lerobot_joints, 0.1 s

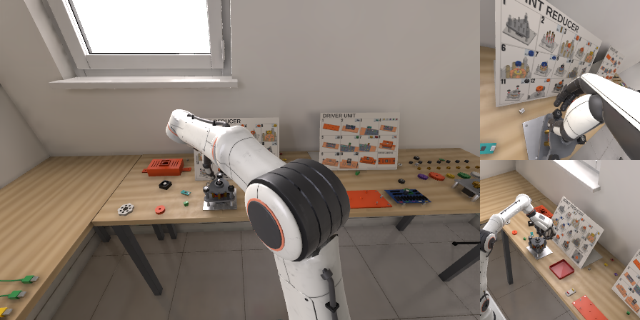R joints -32 18 83 -63 88 61, 639 214 112, -1 0 -100, 69 -72 0, 35, tips 27 38 176, 34 94 178, 9 94 177, -14 57 92, -31 57 83. Torso joints 280. Base. Camera 30 154 586, 83 -4 -56, -5 -100 0
{"j1.pos": -31.9, "j2.pos": 17.9, "j3.pos": 83.2, "j4.pos": -63.4, "j5.pos": 88.3, "j6.pos": 61.1, "grip.pos": 26, "thumb_x.pos": 27.4, "thumb_y.pos": 38.0, "thumb_z.pos": 176.4, "index_x.pos": 33.9, "index_y.pos": 94.4, "index_z.pos": 177.9, "middle_x.pos": 8.7, "middle_y.pos": 94.5, "middle_z.pos": 177.5, "ring_x.pos": -14.0, "ring_y.pos": 57.0, "ring_z.pos": 91.8, "little_x.pos": -30.7, "little_y.pos": 56.5, "little_z.pos": 82.9, "t1.pos": 280.1, "forward.pos": 0.0, "left.pos": 0.0, "turn_left.pos": 0.0}

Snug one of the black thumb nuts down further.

{"j1.pos": -30.0, "j2.pos": 12.0, "j3.pos": 90.8, "j4.pos": -56.6, "j5.pos": 73.4, "j6.pos": 53.9, "grip.pos": 25, "thumb_x.pos": 19.8, "thumb_y.pos": 39.2, "thumb_z.pos": 176.3, "index_x.pos": 33.9, "index_y.pos": 94.3, "index_z.pos": 177.9, "middle_x.pos": 8.7, "middle_y.pos": 94.0, "middle_z.pos": 177.5, "ring_x.pos": -14.1, "ring_y.pos": 57.1, "ring_z.pos": 93.4, "little_x.pos": -30.6, "little_y.pos": 56.1, "little_z.pos": 83.9, "t1.pos": 279.9, "forward.pos": 0.0, "left.pos": -0.1, "turn_left.pos": 0.0}
